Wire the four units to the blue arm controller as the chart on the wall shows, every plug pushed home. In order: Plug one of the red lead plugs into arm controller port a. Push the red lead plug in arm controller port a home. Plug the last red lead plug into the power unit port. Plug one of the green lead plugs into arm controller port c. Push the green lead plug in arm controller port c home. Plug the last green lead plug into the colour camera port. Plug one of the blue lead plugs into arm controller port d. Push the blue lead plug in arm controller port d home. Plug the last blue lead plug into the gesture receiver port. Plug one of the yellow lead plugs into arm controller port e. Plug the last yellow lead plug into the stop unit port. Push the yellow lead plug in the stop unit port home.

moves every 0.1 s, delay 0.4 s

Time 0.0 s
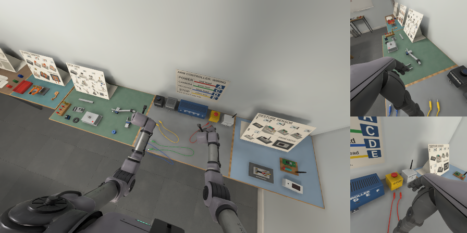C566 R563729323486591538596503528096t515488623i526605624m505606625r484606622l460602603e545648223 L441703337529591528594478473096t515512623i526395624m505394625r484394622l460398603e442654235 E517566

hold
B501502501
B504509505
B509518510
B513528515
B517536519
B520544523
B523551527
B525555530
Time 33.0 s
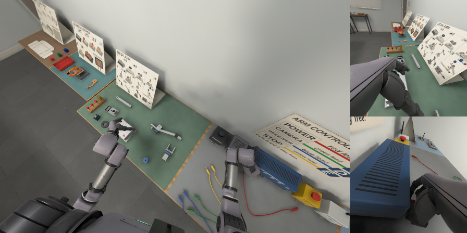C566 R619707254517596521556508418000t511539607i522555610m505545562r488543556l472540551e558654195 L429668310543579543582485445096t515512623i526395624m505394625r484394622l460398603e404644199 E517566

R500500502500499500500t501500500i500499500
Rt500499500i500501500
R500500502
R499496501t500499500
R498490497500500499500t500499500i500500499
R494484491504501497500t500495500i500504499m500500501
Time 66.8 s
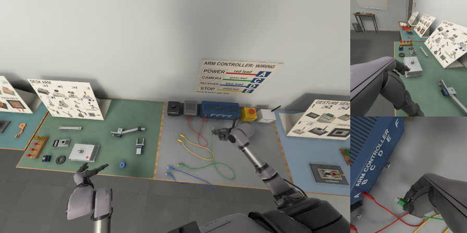C566 R571699312421556524557582499002t514538624i521556626m505555625r488543555l472541550e615639220 L398668254510579560599485503096t515512623i526395624m505394625r484394622l460398603e442645149 E482565

hold
hold
hold
hold
hold
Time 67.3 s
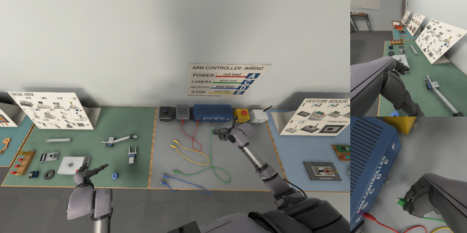C566 R570699311421556524557582499002t514538624i521556626m505555625r488543555l472541550e615639220 L398668254510579560599485503096t515512623i526395624m505394625r484394622l460398603e442645149 E482565

R500503504498498504500
R500506509496496509500
R501509516493494515500t505534483i498480491m500483491l500500501
R500512520491493520500t506537480i498478489m500482489
R500513524491492521500t507541477i498476488m500480488
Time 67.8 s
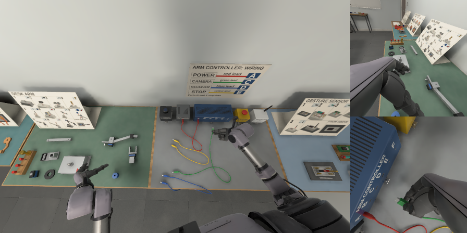C566 R570699311420556523557582499002t514538624i521556626m505555625r488543555l472541550e615639220 L398668254510579560599485502096t515512623i526395624m505394625r484394622l460398603e442644149 E482565

R500511525492492520500t507542475i498475488m500479487
R499506522495495513500
R499502519498498505500
R500501513t507539478i498476489m500480489
R500500511t506533484i498480491m500484491l500500499
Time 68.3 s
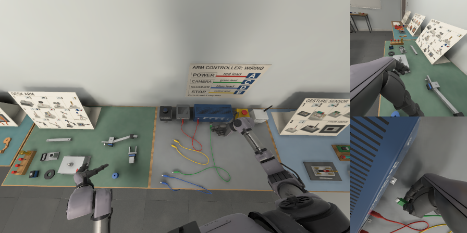C566 R570704320405530507530595492002t514539624i521556626m505555625r488543555l472541551e614639236 L398668254510579560599485503096t515512623i526395624m505394625r484394622l460398603e442645149 E482565

R500500509t505531485i498481492m500485492
R500500508t505532485
R500498507t506534483i498480491m500483491
R499496509t507538480i498478490m500481489l500500501
R499496509t508541476i498476488m500479487
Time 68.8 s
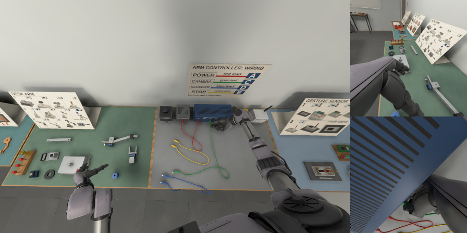C566 R569705328403522503522597490002t514538624i521556626m505555625r488543555l472541551e606639250 L398668254510579560599485502096t515512623i526395624m505394625r484394622l460398603e442645149 E482565

Rt509543475i498475488m500478487
Rt509542475
hold
hold
R499497506
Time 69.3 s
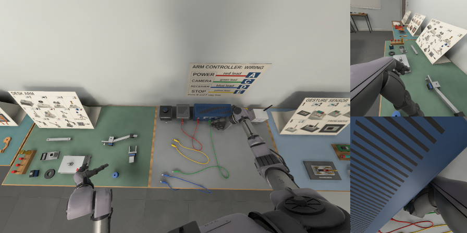C566 R570705329403523502523597489002t512539624i521556626m505555626r488543555l472541551e604639253 L398668253510579560599485502096t515512623i526395624m505394625r484394622l460398603e442644149 E482565

R499498503
R500499501
R500500498
R500500492
R500500486t508540478i498477489m500479488
R500500484t507533484i498481491m500483491l500500499
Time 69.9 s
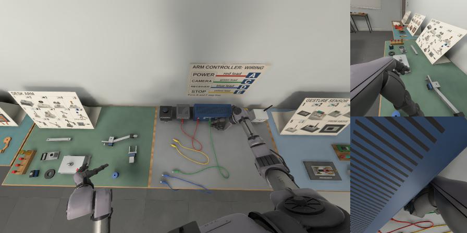C566 R569705329403523502523597489002t512539624i521556626m505555626r488543555l472541551e604639252 L398668254510579560599485502096t515512623i526395624m505394625r484394622l460398603e442644149 E482565

R500499487t507532485
R500499493
hold
hold
hold
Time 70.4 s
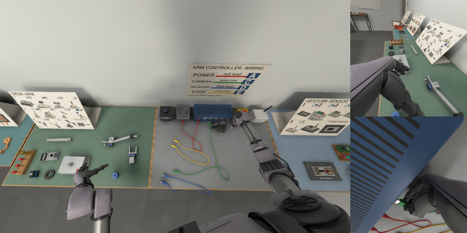C566 R569705324403523503523597490002t512539624i521555626m505555626r488543555l472541551e608640247 L398668254510579560599485502096t515512623i526395624m505394625r484394622l460398603e442644149 E482565

R500501506497498498500
R500502512494497495500
R498501517494497495500t507535483l500500501
R498501515495497495500t508538479i498479490m500481489
R499500511496498497500t508542476i498477489m500479488
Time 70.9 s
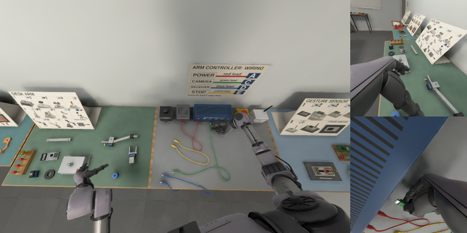C566 R569705322403523503523597489002t512538625i521555626m505555626r488543555l472541550e609639245 L398668254510579560599485502096t515512623i526395624m505394625r484394622l460398603e442644149 E482565

R499499508t507536482i498480491m500482490
R500498507t507532484i499482492m500484491
R499497508t508536481i498480490m500481489
R499497508t509540478i498478489m500479488
Rt510543475i498476488m500478487
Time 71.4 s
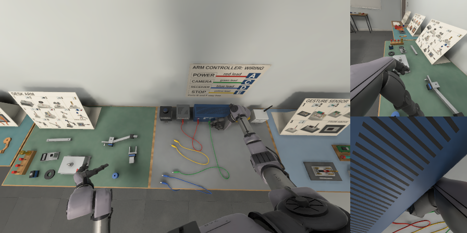C566 R569706329405530496530594482002t512538624i521555626m505555626r488543555l472541551e600640256 L398668254510579560599485503096t515512623i526395624m505394625r484394622l460398603e442645149 E482565

Rm500478486
hold
hold
R500498504500498500500
R500499500
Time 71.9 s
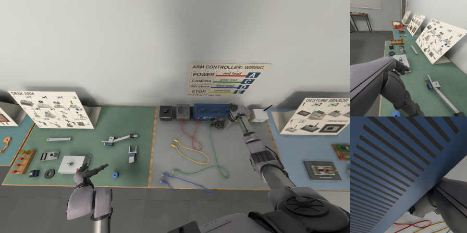C566 R569706330405530497530594481001t511539624i521555626m505555626r488543555l472541551e600640257 L398668253510579560599485502096t515512623i526395624m505394625r484394622l460398603e442644149 E482565

R500499494
R500500488
R500501483t509540477i498477489m500479487
R500500483t508533483i498481491m500483490l500500499
R499499490t507532485i499482492m500483491
R500500496
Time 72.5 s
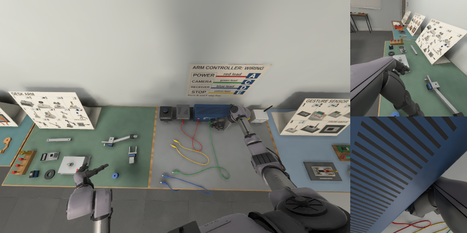C566 R569706328405530497530594482001t511539624i521555626m505555626r488543555l472541551e601640255 L398668254510579560599485502096t515512623i526395624m505394625r484394622l460398603e442645149 E482565

hold
hold
hold
hold
R499500506
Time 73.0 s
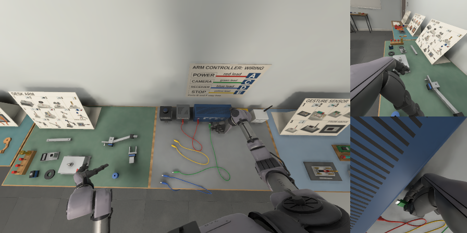C566 R569706322405530496530594482002t512538624i521555626m505555626r488543555l472541550e605641249 L398668254510579560599485502096t515512623i526395624m505394625r484394622l460398603e442644149 E482565

R499501512
R499501516
R499500514
R500500511
R500499508
R499498507
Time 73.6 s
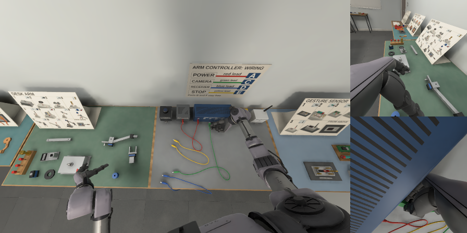C566 R569706326405530496530594482002t512538624i521555626m505555626r488543555l472541550e603641252 L398668254510579560599485502096t515512623i526395624m505394625r484394622l460398603e442645149 E482565

R499497509t508536481i498480490m500481489l500500501
Rt509540478i498478489m500479488
Rt510543475i498476488m500477486
hold
R499496508
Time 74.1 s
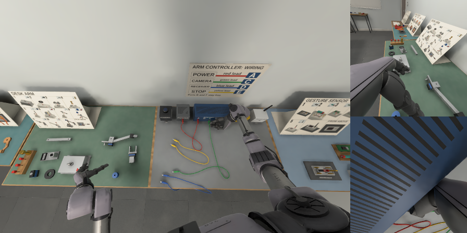C566 R569706329405530496531593481002t511538624i521555626m505556626r488543555l472541550e599640257 L398668253510579560599485502096t515512623i526395624m505394625r484394622l460398603e442644149 E482565

hold
R499497506
R499498504
R500499501
R500499498
R500500491
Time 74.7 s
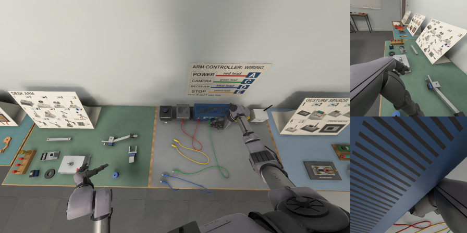C566 R569706330405531496531593482001t510539624i521555626m505556626r488543555l472541551e599640257 L398668253510579560599485502096t515512623i526395624m505394625r484394622l460398603e442644149 E482565

R499500486t510540477i498477489m500479487
R500500484t509533483i498481491m500482490l500500499
R500499488t508532485i499482492m500483491
R500500493
hold
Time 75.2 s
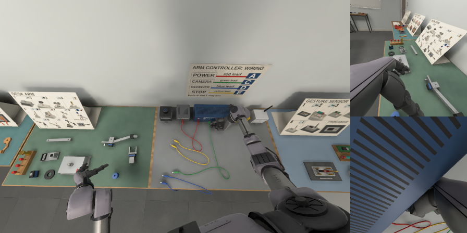C566 R569706328405530496531594482001t510539624i521555626m505555626r488543555l472541551e601640254 L398668254510579560599485502096t515512623i526395624m505394625r484394622l460398603e442645149 E482565

hold
hold
hold
hold
hold
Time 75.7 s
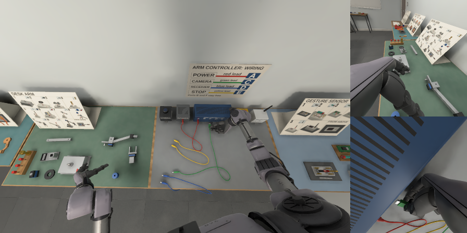C566 R569706323405530496531594482002t511538624i521555626m505555626r488543555l472541550e604641249 L398668254510579560599485502096t515512623i526395624m505394625r484394622l460398603e442644149 E482565

R500499499
hold
R500500499
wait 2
R501500506
R502500512
R502499516501500501500
R502499515
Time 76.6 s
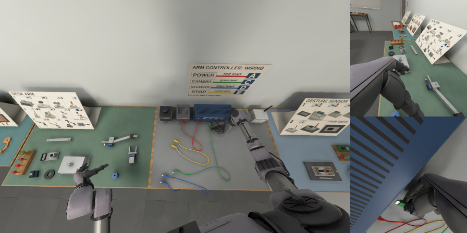C566 R569706322405530496530594482002t511538624i521555626m505555626r488543555l472541550e604641249 L398668254510579560599485502096t515512623i526395624m505394625r484394622l460398603e442645149 E482565

R501499511
R500499508
R500498507
R500497508t508536481i498480490m500481489l500500501
R499497508t509540478i498477489m500479488
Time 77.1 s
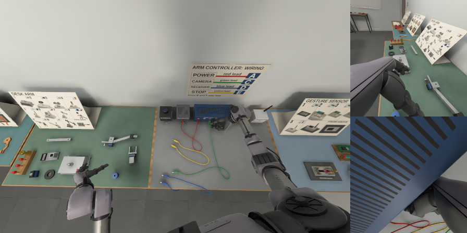C566 R569706328404529496529594483002t511538624i521555626m505555626r488543555l472541550e601640255 L398668254510579560599485502096t515512623i526395624m505394625r484394622l460398603e442645149 E482565

Rt510543474i498475488m500477486
hold
hold
R500498504
R500499500
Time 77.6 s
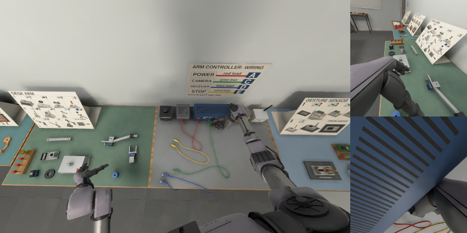C566 R569706330404530497530594482002t511539624i521555626m505555626r488543555l472541551e600640257 L398668253510579560599485502096t515512623i526395624m505394625r484394622l460398603e442644149 E482565

R500499494
R500500488
R500500483t510540477i498477488m500478487
R500500483t508533484i498481491m500482490l500500499
R500500489t508532485
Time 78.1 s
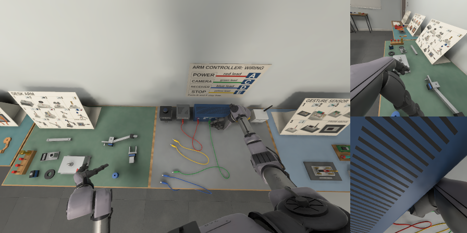C566 R569706329404530498529594483001t511539624i521555626m505556626r488543555l472541551e601640256 L398668254510579560599485502096t515512623i526395624m505394625r484394622l460398603e442644149 E482565

hold
hold
hold
hold
R502499498500500494500
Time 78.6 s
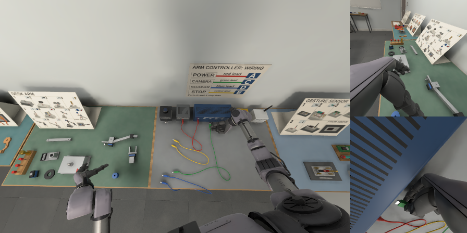C566 R569706323405530496530594483002t511538624i521555626m505555626r488543555l472541550e605640249 L398668254510579560599485502096t515512623i526395624m505394625r484394622l460398603e442644149 E482565

R503498495501500488500
R504497491502499481500
R504496489503499475500
R504495490503500472500t508535483m500482490l500500501
R504495489503500471500t509538479i498478489m500480488
R504496489503500470500t510542476i498476488m500478487
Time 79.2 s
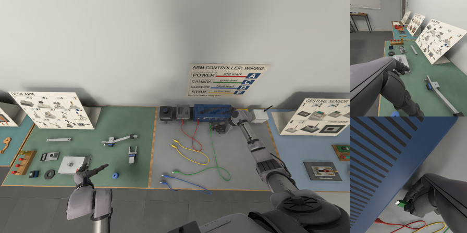C566 R570706322407538496538591483002t511538624i521555626m505555626r488543555l472541550e605641247 L398668254510579560599485502096t515512623i526395624m505394625r484394622l460398603e442645149 E482565

R504496489503500469500t510543474m500477486
R503497489503500470500
R502497488503500470500
R502498487503500470500
R502499488503499469500
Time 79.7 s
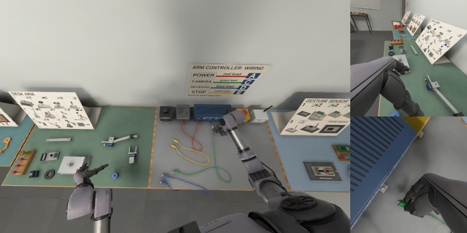C566 R574705316437577499577563488001t511539624i521555626m505555626r488543555l472541551e595648237 L398668254510579560599485502096t515512623i526395624m505394625r484394622l460398603e442645149 E482565

R503500488503499469500
R503500488503500470500
R502505490502500475500
R501510493501499480500
R500513496501499488500t510540478i498477489m500478487
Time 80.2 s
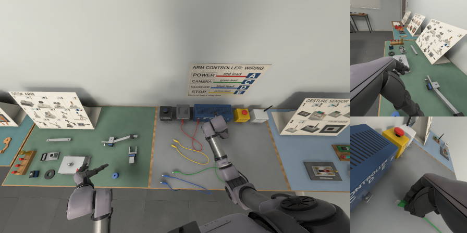C566 R578704310485599504598515491001t510539624i521555626m505556626r488543555l472541551e570655229 L398668254510579560599485503096t515512623i526395624m505394625r484394622l460398603e442645149 E482565

R500513498t509533484i498481492m500482490l500500499
R501509500t508532485i499482492
hold
hold
hold
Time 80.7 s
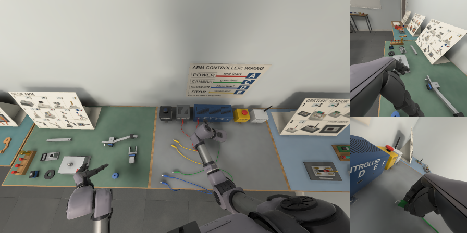C566 R581707306525597508597476491001t510539624i521555626m505556626r488543555l472541551e558655225 L398668254510579560599485503096t515512623i526395624m505394625r484394622l460398603e442645149 E482565

R500500499t508532485m500483491l500500501
Rt506523490i499489494m500489493r500499502l500499502
Rt505504497i500502498m500502497r500499505l501497505
Rt504490500i501513500m500510499r500497508l501496507
Rt503488500i501511500m500512500r500499506l501498506
Rt501486501i501510500m500511501r500499505l500500505
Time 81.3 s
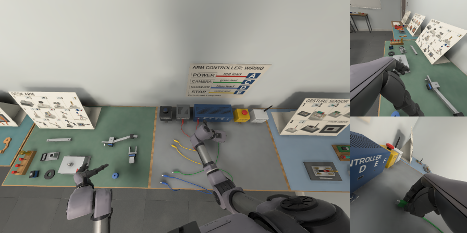C566 R581709306525596508597476491002t511538624i521555626m505555626r488543555l472541550e558655225 L398668254510579560599485502096t515512623i526395624m505394625r484394622l460398603e442644149 E482565

Rt500494501i500503500m500504501r500499504
Rt500499500
Ri500499500m500499500
hold
R500499500
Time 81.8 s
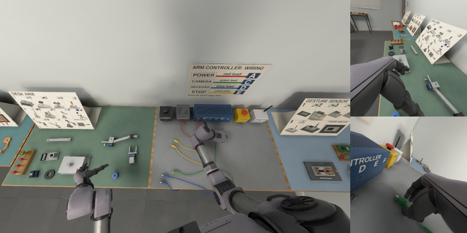C566 R581709306525596508597476491024t515528624i522567625m505567625r489541563l473537558e558655225 L398668254510579560599485502096t515512623i526395624m505394625r484394622l460398603e442644149 E482565

R500494500
R500489499501500500500
R499485495504499501500
R499484489508498502500
R501490480515496503500
R502497474521494504500
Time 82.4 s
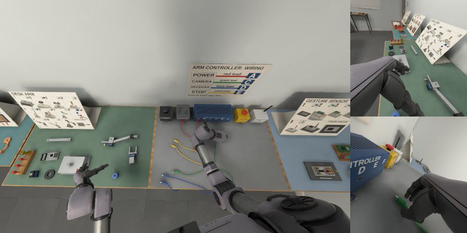C566 R581708306525596508597476491026t515527624i522567625m505567625r489540566l473538560e558655225 L398668254510579560599485502096t515512623i526395624m505394625r484394622l460398603e442645149 E482565

R502501471523493505500
R501501472523494505500
R501501479518495504500
R500501486512497503500
R500500494506498502500
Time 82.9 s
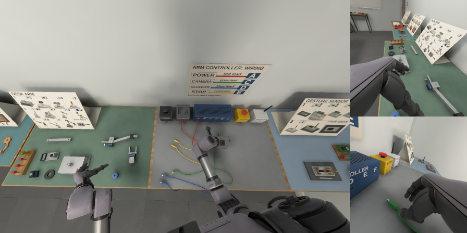C566 R581702298518593533598483493026t515527624i522567625m505567625r489540566l473538560e560654208 L398668254510579560599485502096t515512623i526395624m505394625r484394622l460398603e442644149 E482565

hold
R500501500
hold
Ri500498500m500498500
R499499501500496497500t500503500r500500499
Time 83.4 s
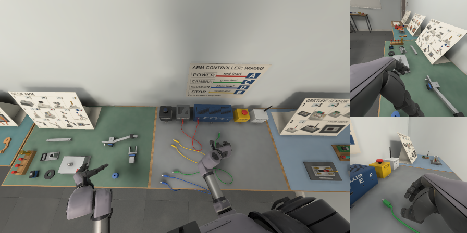C566 R581702291511583555599490496026t515527624i522567625m505567625r489540566l473538560e564648188 L398668254510579560599485502096t515512623i526395624m505394625r484394622l460398603e442644149 E482565

R499499502500490494500t501515496i499492498m500493497r500500498l500500498
R498499502499483490500t500502500i500499500m500499500r500500499l500499500
R497498503499478488500t500508498i500495499m500495499r500500499l500500499
R496498504499476486500t499493502i500503501m500503502r500500501l500500501
R496498504498475486500m500502501
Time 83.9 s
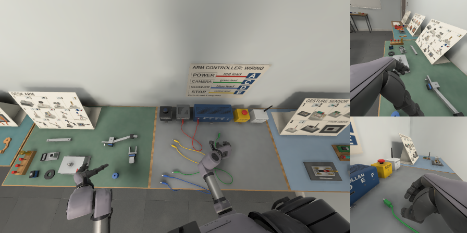C566 R581702291511583555599487500023t515528624i522566625m505565625r489540566l473538560e564648188 L398668254510579560599485502096t515512623i526395624m505394625r484394622l460398603e442644149 E482565

R497498504498475486500
R497497503499475486500
R497497504499474486500
R496498504498474485500
R496498504498475485500
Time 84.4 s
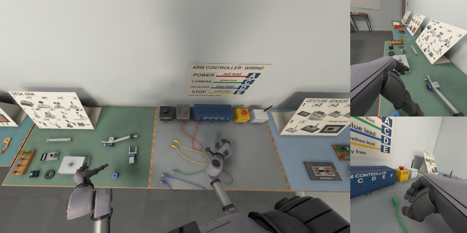C566 R579701293507583556585466539019t515530624i522564625m505564625r489540566l473538559e572646183 L398668254510579560599485502096t515512623i526395624m505394625r484394622l460398603e442645149 E482565

R496498504499476487500
R498498503499481490500
R499499502499486493500
R499499502500492496500
hold
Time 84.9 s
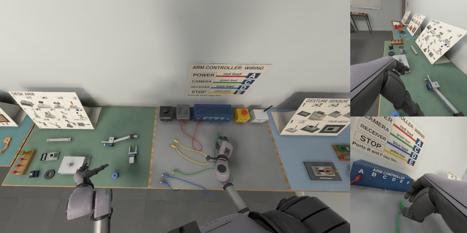C566 R576700295504583556547449572021t515529624i522565625m505565625r489540566l473538560e588642181 L398668254510579560599485502096t515512623i526395624m505394625r484394622l460398603e442644149 E482565

hold
hold
B498502502
B492508508
B483516516
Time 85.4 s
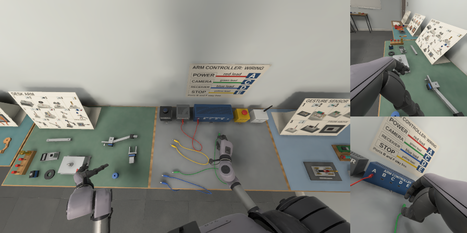C566 R576700296502583556530446579021t515529624i522565625m505565625r489540566l473538560e597639183 L398668254510579560599485502096t515512623i526395624m505394625r484394622l460398603e442644149 E482565

B474524525
B466531532
R499500498 B460537538
B455541543
B452543546
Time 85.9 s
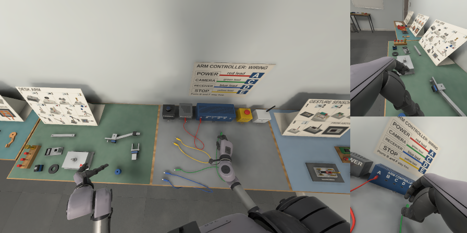C566 R576700296502583556530446579021t515529624i522565625m505565625r489540566l473538560e598639184 L398668254510579560599485502096t515512623i526395624m505394625r484394622l460398603e442645151 E482565

B449545548
B451544546
B453542545
B458538540
B463533535
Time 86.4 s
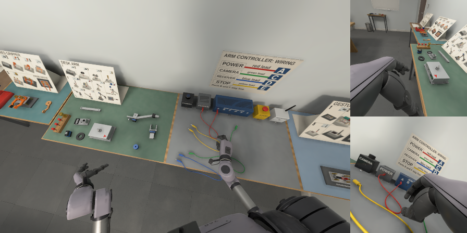C566 R576700296502583556530446579021t515529624i522565625m505565625r489540566l473538560e598639185 L398668254510579560599485502096t515512623i526395624m505394625r484394622l460398603e442644153 E482565

B470528529
B478521522
B487512513
hold
hold
